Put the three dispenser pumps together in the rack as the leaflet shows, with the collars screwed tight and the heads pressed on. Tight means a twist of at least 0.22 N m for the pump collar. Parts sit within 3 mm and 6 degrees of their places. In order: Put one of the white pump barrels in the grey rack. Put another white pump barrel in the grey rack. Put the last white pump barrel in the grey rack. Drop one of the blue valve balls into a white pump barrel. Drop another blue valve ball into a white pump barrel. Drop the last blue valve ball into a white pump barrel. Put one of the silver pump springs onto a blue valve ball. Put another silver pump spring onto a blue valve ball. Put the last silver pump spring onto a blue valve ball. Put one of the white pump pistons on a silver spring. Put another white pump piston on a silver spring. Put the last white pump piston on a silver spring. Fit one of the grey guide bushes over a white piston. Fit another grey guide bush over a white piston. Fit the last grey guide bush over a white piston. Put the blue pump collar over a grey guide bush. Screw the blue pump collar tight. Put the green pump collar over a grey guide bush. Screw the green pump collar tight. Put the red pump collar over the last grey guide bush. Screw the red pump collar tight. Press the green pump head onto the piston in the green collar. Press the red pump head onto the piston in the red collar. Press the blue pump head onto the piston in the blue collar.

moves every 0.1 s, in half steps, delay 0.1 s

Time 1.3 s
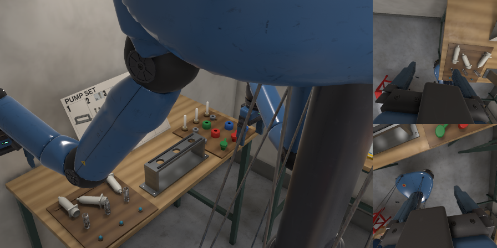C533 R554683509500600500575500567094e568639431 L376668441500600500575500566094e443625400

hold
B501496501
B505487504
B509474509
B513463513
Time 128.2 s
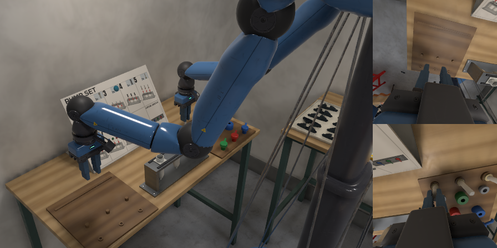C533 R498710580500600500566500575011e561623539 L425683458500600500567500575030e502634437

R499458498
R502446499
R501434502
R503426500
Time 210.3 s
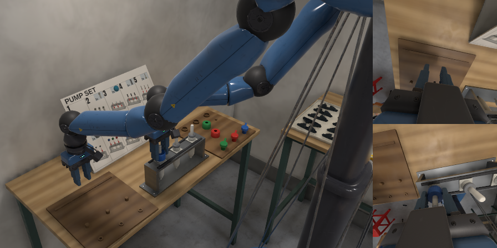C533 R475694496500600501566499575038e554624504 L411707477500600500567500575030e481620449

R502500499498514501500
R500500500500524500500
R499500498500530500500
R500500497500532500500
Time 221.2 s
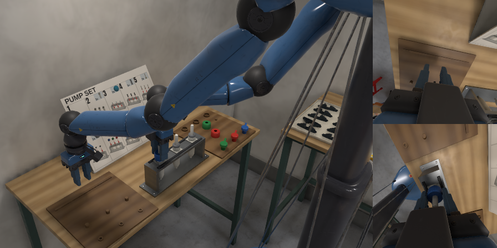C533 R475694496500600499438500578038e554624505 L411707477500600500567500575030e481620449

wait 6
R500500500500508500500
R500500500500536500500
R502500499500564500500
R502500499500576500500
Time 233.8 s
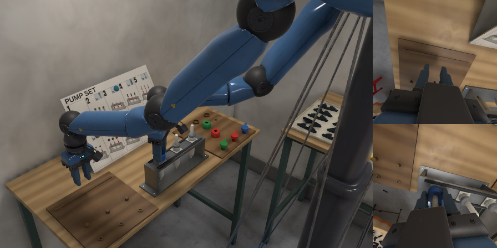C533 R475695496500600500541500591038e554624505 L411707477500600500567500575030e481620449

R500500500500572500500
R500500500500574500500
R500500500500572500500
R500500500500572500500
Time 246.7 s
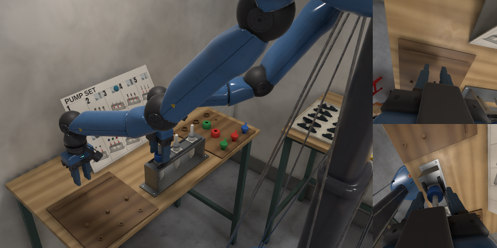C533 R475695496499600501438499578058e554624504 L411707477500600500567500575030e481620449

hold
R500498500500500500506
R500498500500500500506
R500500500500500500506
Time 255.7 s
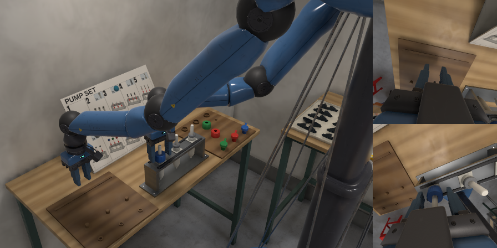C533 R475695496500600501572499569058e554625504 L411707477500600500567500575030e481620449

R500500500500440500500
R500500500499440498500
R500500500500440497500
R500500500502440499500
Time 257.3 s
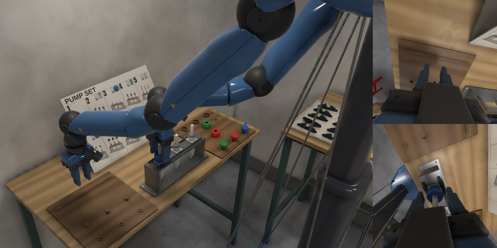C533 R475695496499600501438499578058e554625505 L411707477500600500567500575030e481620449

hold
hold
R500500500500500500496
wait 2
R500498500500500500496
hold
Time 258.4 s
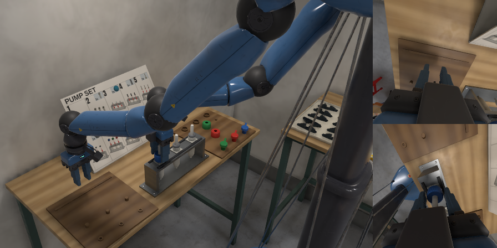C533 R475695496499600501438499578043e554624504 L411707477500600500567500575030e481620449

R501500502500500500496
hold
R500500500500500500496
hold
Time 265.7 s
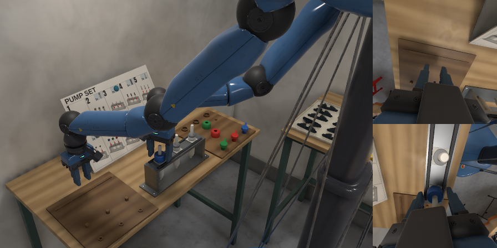C533 R475696496501600500596500471058e554624504 L411707477500600500567500575030e481620449

R500500500500438500500
R500500500500440500500
R500498500502440499500
R500498500502440499500
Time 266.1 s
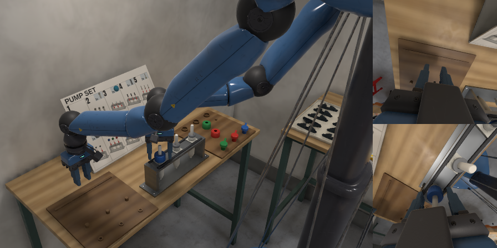C533 R475696496500600501598499517058e554624504 L411707477500600500567500575030e481620449

R500500500500440500500
R502500499500440500500
R503500500500440500500
R500498500500438500500
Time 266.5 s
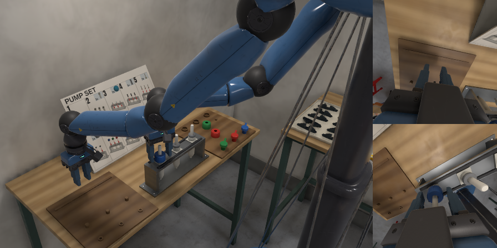C533 R475695496500600501580499560058e554624504 L411707477500600500567500575030e481620449

R500500500500438500500
R500500500500440500500
R500500500502440499500
R500498500502440499500
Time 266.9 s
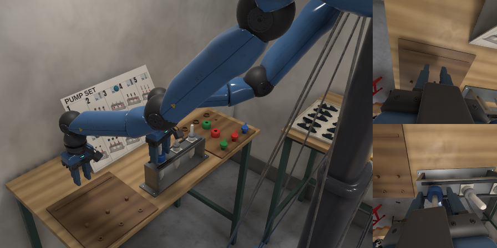C533 R475696496499600501545499590058e554624504 L411707477500600500567500575030e481620449

R500498500499440498500
R500500500499440498500
R500500500500440500500
R499498498500440500500
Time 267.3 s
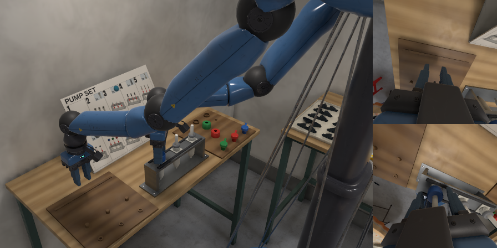C533 R475696496500600501500499600058e554624504 L411707477500600500567500575030e481620449

R500498500500440500500
R500500500500440500500
R503500500500440500500
R500500500500444500500
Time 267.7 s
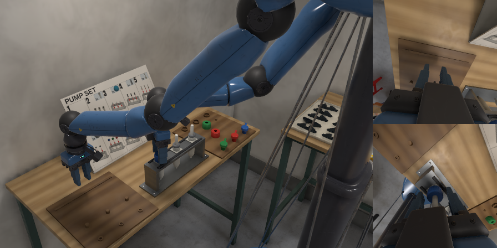C533 R475696496499600501455499589058e554624504 L411707477500600500567500575030e481620449

R500500500500468500500
R500498500500490500500
hold
hold
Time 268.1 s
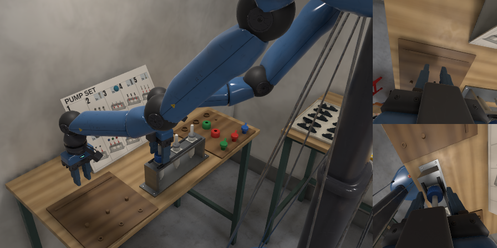C533 R475695496499600501438499578058e554624504 L411707477500600500567500575030e481620449

hold
hold
hold
R500500500500500500496
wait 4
R502500499500500500496
hold
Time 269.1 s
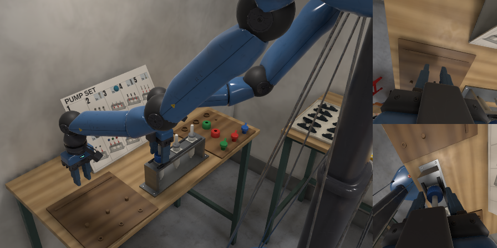C533 R475695496499600501438499578050e554624504 L411707477500600500567500575030e481620449

R500500500500500500496
hold
R500498500500500500496
hold
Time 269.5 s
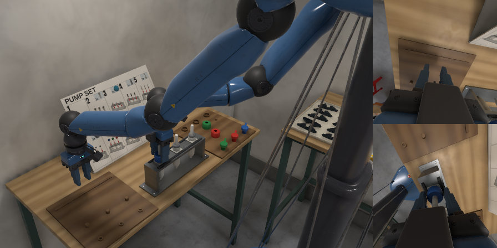C533 R475696496499600501438499578042e554624504 L411707477500600500567500575030e481620449

R503500500500500500496
hold
R500500500500500500496
R500500500
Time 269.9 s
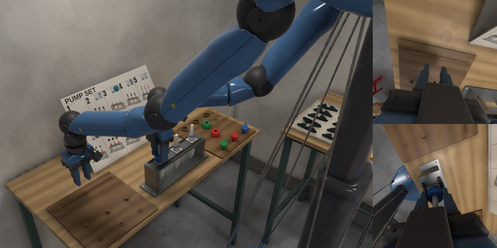C533 R475695496499600501438499578038e554624504 L411707477500600500567500575030e481620449

hold
hold
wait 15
R500500500500508500500
R500500500500536500500
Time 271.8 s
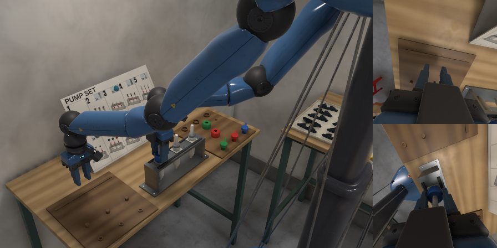C533 R475695496499600501438499579038e554624504 L411707477500600500567500575030e481620449

R500500500500564500500
R500500500500576500500
R500500500500578500500
R500500500500580500500
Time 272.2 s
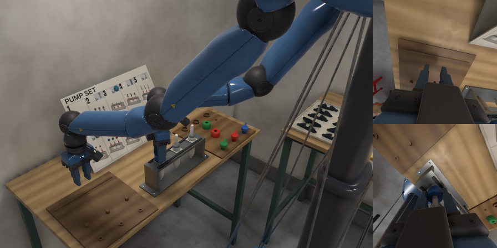C533 R475695496500600501481499598038e554624504 L411707477500600500567500575030e481620449

R502500499501580502500
R502500499501578502500
R502500499500578500500
R500500500498578501500
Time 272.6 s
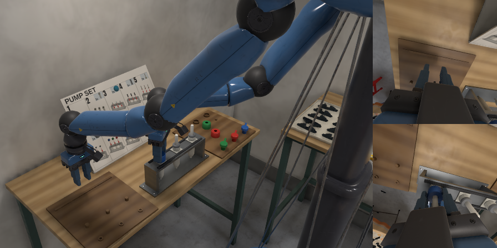C533 R475696496500600502541498591038e554624504 L411707477500600500567500575030e481620449

R500500500498578501500
R502500499500578500500
R502500499500578500500
R500500500498578501500
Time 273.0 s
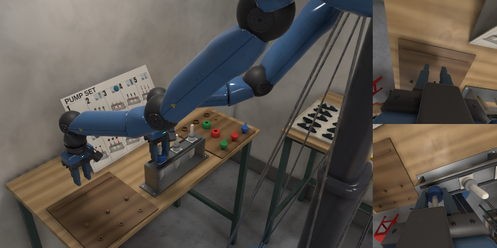C533 R475696496500600502585499553038e554624504 L411707477500600500567500575030e481620449

R500500500498578501500
R502500499500578500500
R502500499500578500500
R500500500500578500500
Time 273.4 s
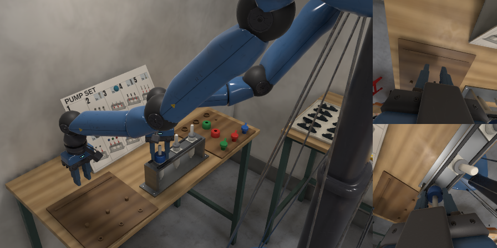C533 R475696496501600501600499496038e553624504 L411707477500600500567500575030e481620449

R500500500500578500500
R500500500501578502500
R500500500501578502500
R500500500500570500500
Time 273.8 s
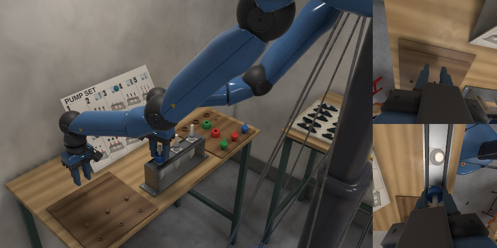C533 R475696496501600501580500440038e553624504 L411707477500600500567500575030e481620449

R500500500500542500500
hold
hold
R500500500500500500520
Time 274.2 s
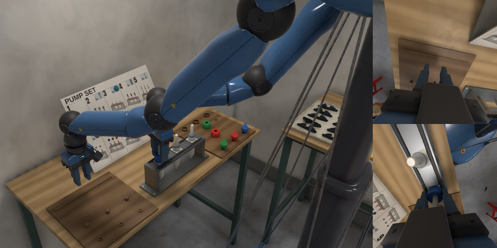C533 R475696496501600500562499422038e553624504 L411707477500600500567500575030e481620449

hold
hold
hold
hold
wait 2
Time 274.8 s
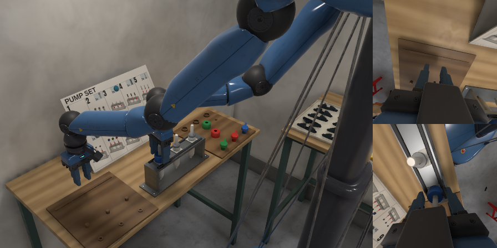C533 R475696496501600500562499422058e553624504 L411707477500600500567500575030e481620449

hold
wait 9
R500498500500494500500
R500498500500472500500
R500500500500450500500
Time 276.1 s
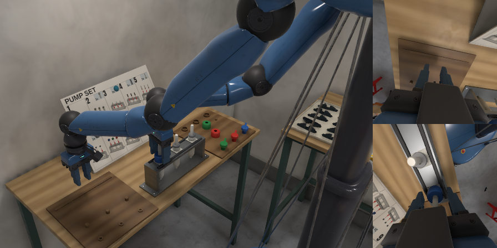C533 R475696496501600500566499425058e553624504 L411707477500600500567500575030e481620449

R502500499500440500500
R502500499500440500500
R500500500500440500500
R500500500500440500500
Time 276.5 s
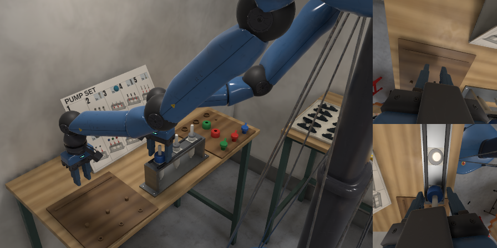C533 R475696496501600501592499461058e553624504 L411707477500600500567500575030e481620449

R500498500500440500500
R501498502500440500500
R501500502502440499500
R500500500502440499500
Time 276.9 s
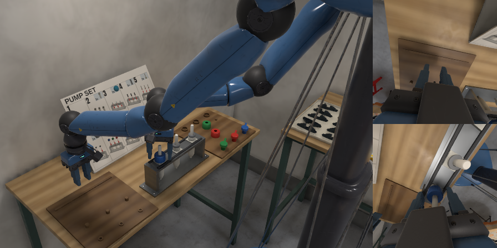C533 R475696496501600501600499506058e554624504 L411707477500600500567500575030e481620449

R499498498500438500500
R499498498500438500500
R500500500500440500500
R500500500500440500500
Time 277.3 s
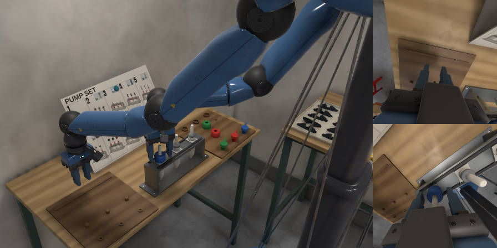C533 R475696496500600502586499551058e554624504 L411707477500600500567500575030e481620449

R502500499500440500500
R500498500500440500500
R500498500500440500500
R500500500500440500500
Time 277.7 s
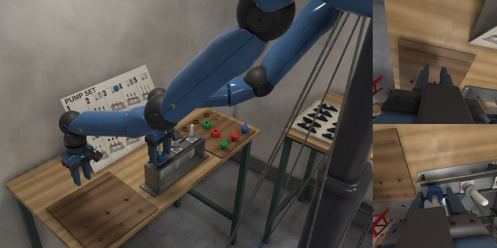C533 R475696496499600502555499584058e554625504 L411707477500600500567500575030e481620449

R500500500502440499500
R500500500502440499500
R500498500500440500500
R500500500499440498500
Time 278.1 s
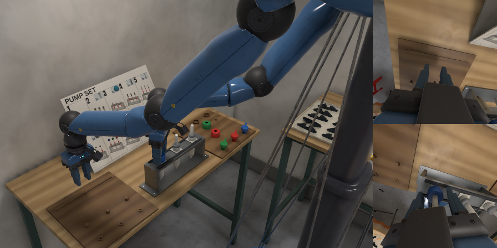C533 R475696496499600502511498599058e554625504 L411707477500600500567500575030e481620449

R500500500500438500500
R500498500500440500500
R501498502500440500500
R501500502500440500500
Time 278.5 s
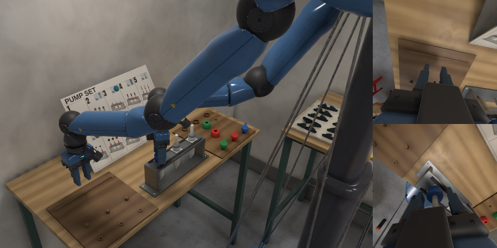C533 R475696496499600501465498594058e554625505 L411707477500600500567500575030e481620449

R502500499500446500500
R502500499502468499500
hold
R500500500500498500500
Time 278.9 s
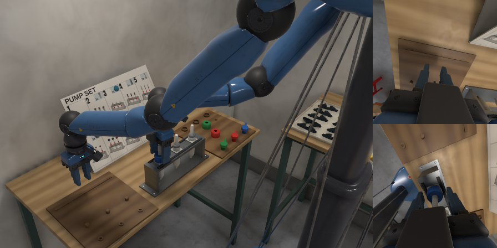C533 R475696496499600501438498578058e554625504 L411707477500600500567500575030e481620449

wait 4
R500498500500500500496
hold
hold
hold
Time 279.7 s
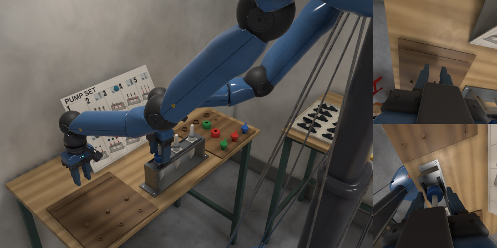C533 R475696496499600501437498578058e554625505 L411707477500600500567500575030e481620449

hold
R502500499500500500496
hold
R500500500500500500496
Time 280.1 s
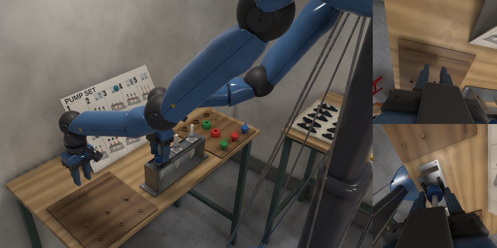C533 R475696496499600501437498578050e554625504 L411707477500600500567500575030e481620449

hold
R500500500500500500496
hold
R500498500500500500496
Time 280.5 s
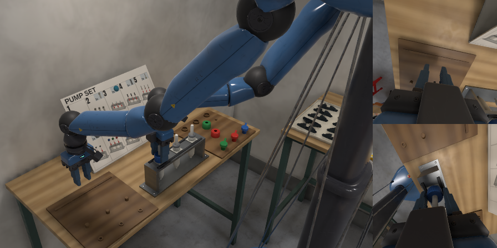C533 R475696496499600501437498578042e554625504 L411707477500600500567500575030e481620449

hold
R500498500500500500496
hold
hold
R500500500
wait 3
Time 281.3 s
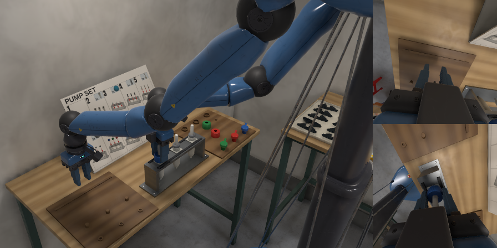C533 R475696496499600501437499578038e554625504 L411707477500600500567500575030e481620449

hold
hold
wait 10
R500498500500508500500
R500498500500538500500
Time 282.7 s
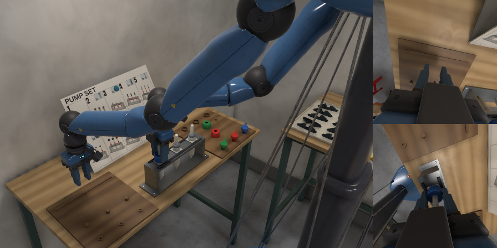C533 R475696496499600501439499579038e554625504 L411707477500600500567500575030e481620449

R500500500501566502500
R500500500501576502500
R500500500498578501500
R500500500498578501500
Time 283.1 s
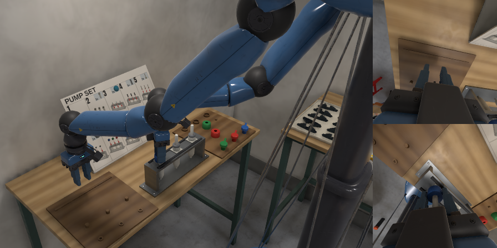C533 R475696496499600501489498599038e554625504 L411707477500600500567500575030e481620449

R500498500500578500500
R500498500500578500500
R500500500501578502500
R500500500501578502500
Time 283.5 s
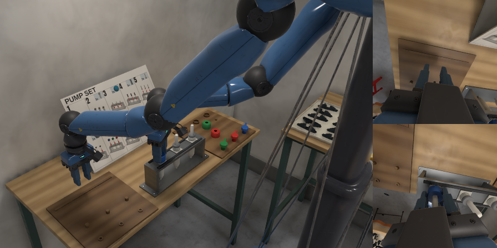C533 R475696496500600502547498588038e554624504 L411707477500600500567500575030e481620449

R500500500500578500500
R500500500498578501500
R500500500498578501500
R500500500500580500500
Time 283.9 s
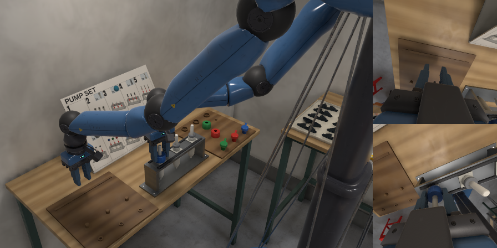C533 R475696496500600501588499547038e553624504 L411707477500600500567500575030e481620449

R502500499500580500500
R502500499501574502500
R502500499500554500500
R500500500500536500500
